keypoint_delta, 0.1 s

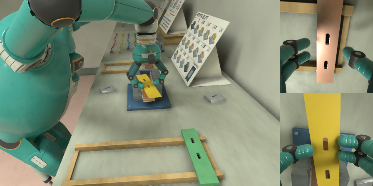R 12 303 688, 0 100 0, -98 0 -21, 32, tips 0 -26 130, 12 23 131, -12 23 131. L 23 339 1183, 0 100 0, 100 0 4, 49, tips 0 33 146, 12 -32 146, -12 -33 147. Base. Camera 401, -2 43 90, 100 5 0

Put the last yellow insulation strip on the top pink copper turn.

R500500513487500492515500507t500503499i500497499m500498499 L500500500504499500495499500t500500500i500500500m500500500 B500500500
